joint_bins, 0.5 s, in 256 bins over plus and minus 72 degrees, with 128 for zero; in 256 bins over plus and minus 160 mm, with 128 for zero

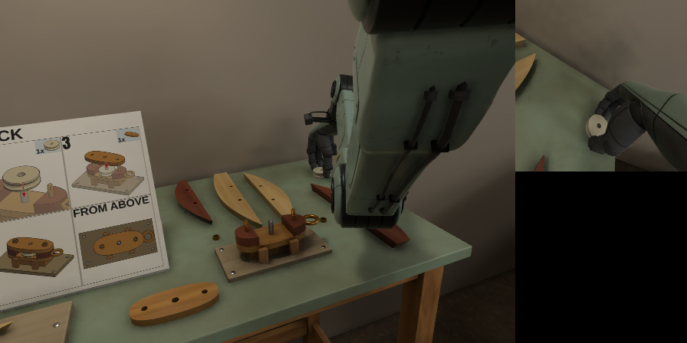R joints 78 38 78 12 -81 -19, 291 -685 23, 0 0 -100, 54 -84 0, 46, tips 19 20 149, 31 84 150, 8 86 150, -13 48 80. Torso joints 570. Base. Camera 105 232 378, 36 -86 -36, -93 -36 -6

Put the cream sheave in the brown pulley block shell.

128 130 131 128 123 129 64 129 136 127 128 125 127 128 125 127 128 128 124 128 128 128 128
